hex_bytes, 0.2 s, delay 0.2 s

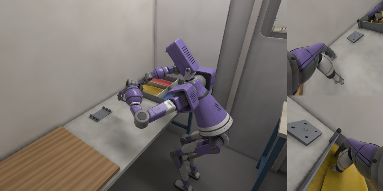R -67 936 1606, -2 100 1, -84 -2 55, 19, tips 15 23 124, 15 70 125, 6 44 74, -10 40 66. L -162 786 1204, 0 100 0, 71 0 -71, 89, tips 15 5 124, 21 -99 126, 3 -99 125, -13 -100 122. Base. Camera 1760, -1 52 85, 100 2 0

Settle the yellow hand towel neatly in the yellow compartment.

800800800800800800FFF80182E7FC8037E67F08018007DF8008017E3800800800800800800128800800800800800800800800800800800800800800800
